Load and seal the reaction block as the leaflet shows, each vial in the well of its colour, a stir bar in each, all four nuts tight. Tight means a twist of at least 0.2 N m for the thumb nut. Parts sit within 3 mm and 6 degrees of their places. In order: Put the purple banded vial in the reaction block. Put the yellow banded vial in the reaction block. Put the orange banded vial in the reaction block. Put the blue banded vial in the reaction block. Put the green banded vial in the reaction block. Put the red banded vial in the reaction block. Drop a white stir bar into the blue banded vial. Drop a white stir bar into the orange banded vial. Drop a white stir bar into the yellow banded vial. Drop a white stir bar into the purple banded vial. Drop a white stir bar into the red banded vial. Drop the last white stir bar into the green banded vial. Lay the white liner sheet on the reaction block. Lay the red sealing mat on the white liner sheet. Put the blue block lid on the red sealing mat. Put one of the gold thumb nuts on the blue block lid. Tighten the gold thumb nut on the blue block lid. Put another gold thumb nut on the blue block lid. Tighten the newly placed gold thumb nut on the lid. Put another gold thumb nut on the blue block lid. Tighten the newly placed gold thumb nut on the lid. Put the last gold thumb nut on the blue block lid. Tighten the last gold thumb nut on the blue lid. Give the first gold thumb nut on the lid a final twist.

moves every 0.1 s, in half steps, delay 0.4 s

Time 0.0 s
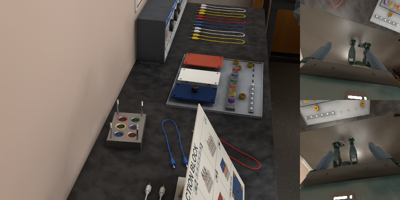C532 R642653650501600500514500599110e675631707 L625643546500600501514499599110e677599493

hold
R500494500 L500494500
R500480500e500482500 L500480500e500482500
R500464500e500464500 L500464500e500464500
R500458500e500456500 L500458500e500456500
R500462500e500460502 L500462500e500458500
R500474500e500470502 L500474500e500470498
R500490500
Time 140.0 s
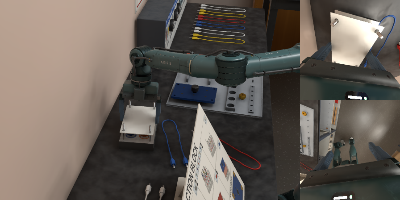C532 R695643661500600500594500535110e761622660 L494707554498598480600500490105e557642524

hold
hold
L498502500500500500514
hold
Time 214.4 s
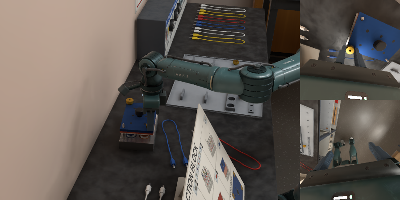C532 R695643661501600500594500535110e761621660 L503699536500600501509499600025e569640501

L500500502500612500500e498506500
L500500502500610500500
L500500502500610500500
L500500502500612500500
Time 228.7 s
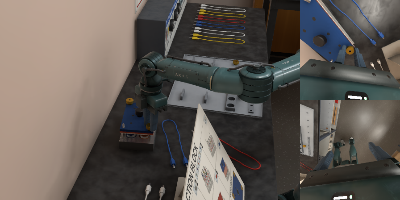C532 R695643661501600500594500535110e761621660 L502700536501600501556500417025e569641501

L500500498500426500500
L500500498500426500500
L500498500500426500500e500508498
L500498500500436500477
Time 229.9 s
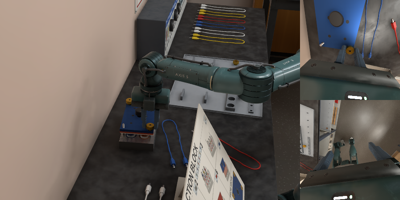C532 R695643661501600500594500535110e761621660 L502700536500600501598500481025e569640501

hold
hold
L500500500500530500500
L500500500500560500500
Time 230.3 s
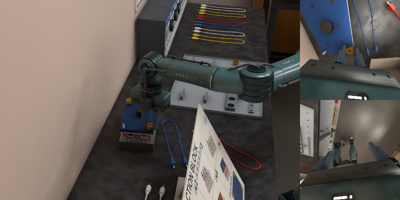C532 R695643661501600500594500535110e761621660 L502700536500600501588500453024e569640501

L500500500500572500500
L500500502500568500500
L500500502500544500500
L498500500500518502500
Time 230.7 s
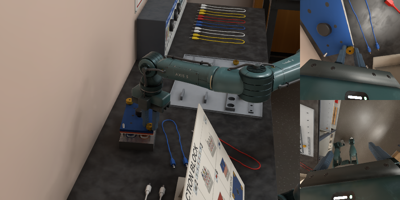C532 R695643661501600500594500535110e761621660 L503700536501600501579500439024e569640501

hold
L498500500500502500500
hold
hold
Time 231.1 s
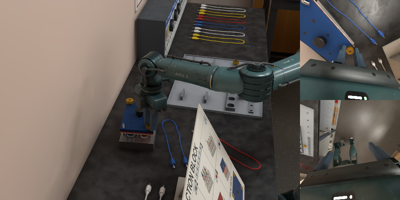C532 R695643661501600500594500535110e761621660 L503700536501600501551501414024e569640501

L498500502500530502500e500506498
L498500502500554502500
L500500502500542500500
hold
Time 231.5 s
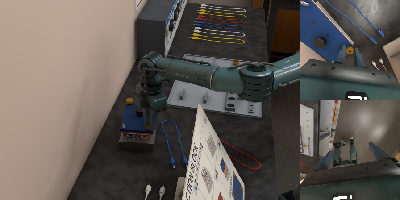C532 R695643661501600500594500535110e761621660 L503700536501600501551501414024e569640501

hold
hold
L498500502500500500514
L498500502500500500509
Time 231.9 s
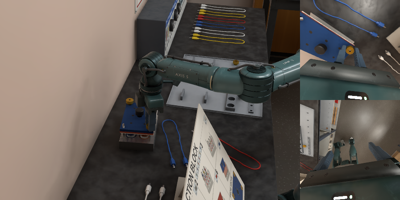C532 R695643661501600500594500535110e761621660 L503700536500600501526501404025e569640501

hold
hold
hold
hold
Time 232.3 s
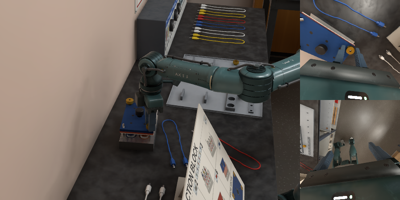C532 R695643661501600500594500535110e761621660 L502700536500600501526501403034e569640501

L502490500
L502476500
L504460500500492500500
L512452504500480500500
L539452517500466500500
L565460531500452500500e527502469
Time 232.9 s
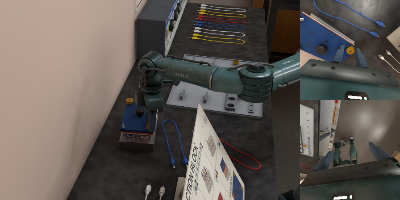C532 R695643661501600500594500535110e761621660 L502699536500600501526501403034e569640501

L584476549500442500500e525506471
L592494560500438498500
L593508568502436498500
L589518575502434498500
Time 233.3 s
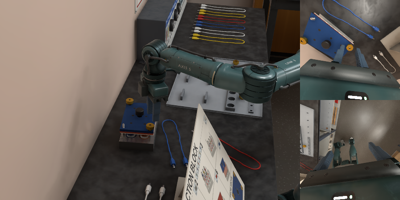C532 R695643661501600500594500535110e761621660 L506689538500600501540501408034e571639499

L583524581502434498500
L577528583500436498500e479506521
L573530587500436498500
L570532591502436498500
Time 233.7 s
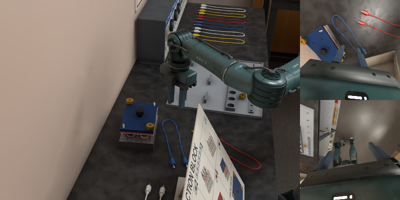C532 R695643661501600500594500535110e761621660 L525687549500600501576501435034e576640494

L568534591502436500500
L566534592500436500500
L568534591502434498500
L570532591502434498500
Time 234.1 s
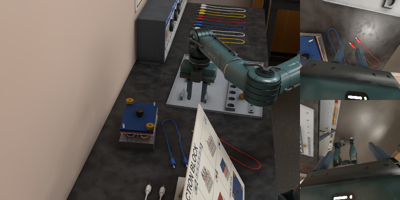C532 R695643661501600500594499535110e761621660 L542692567500600500597500478034e572640498

L573530587502434498500
L579530583500434500500
L583526573500436500500
L589522565502440500500
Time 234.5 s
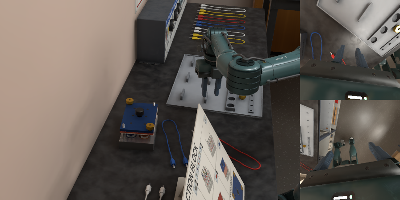C532 R695643661501600500594500535110e761621660 L556699587500600500597500525034e562640512

L580516551502448500500e487506579
L565512535502458498500e497504566
L545506522502470498500
L528506511500482498500
